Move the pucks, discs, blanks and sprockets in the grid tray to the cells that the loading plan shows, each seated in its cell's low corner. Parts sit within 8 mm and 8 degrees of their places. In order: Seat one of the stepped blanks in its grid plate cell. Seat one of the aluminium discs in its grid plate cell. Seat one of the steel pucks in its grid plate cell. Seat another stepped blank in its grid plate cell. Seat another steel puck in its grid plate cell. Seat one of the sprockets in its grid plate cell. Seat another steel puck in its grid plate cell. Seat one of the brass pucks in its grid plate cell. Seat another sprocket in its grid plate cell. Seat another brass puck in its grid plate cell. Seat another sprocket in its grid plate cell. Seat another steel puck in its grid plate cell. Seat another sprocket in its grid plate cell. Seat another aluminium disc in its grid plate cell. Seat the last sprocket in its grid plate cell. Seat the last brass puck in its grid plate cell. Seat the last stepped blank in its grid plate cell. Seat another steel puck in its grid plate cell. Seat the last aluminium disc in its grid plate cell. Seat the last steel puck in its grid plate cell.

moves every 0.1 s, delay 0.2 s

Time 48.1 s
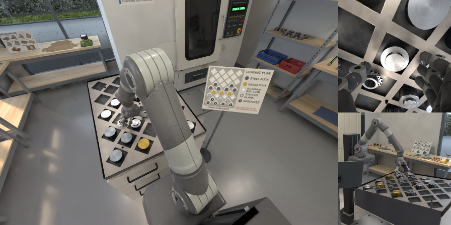C548 R435675389494598519401496488098t500439676i530559678m500559678r470559678e485541318 E473548

R498528503i500488500m500488500r500488500
R498526503i500488500m500488500r500488500
R499516501t500510500i500488500m500488500r500488500
R500506500t500511500i500488500m500488500r500488500
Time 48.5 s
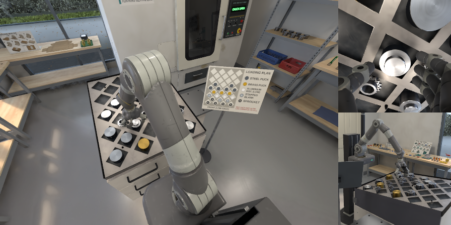C548 R435681390494598519401496488079t500448676i530550678m500550678r470550678e482544321 E473548

R500502500t500499500i500488500m500501500r500488500
Rt500509499i500498499m500494499r500498499
Rt500521496i500496498m500487498r500496498
Rt500531493i500492498m500482497r500492498
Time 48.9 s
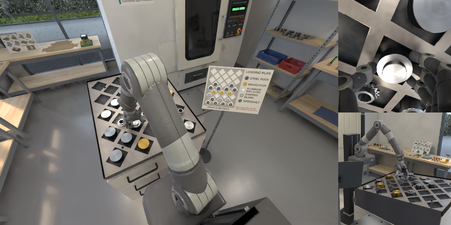C548 R434685390494598519401496488071t500452676i530536678m500546679r470536678e481546324 E473548

R500499500i500491498r500491498
R499498500t500531492i500488497m500478496r500487497
R499493499m500477496
R499486499i500488498
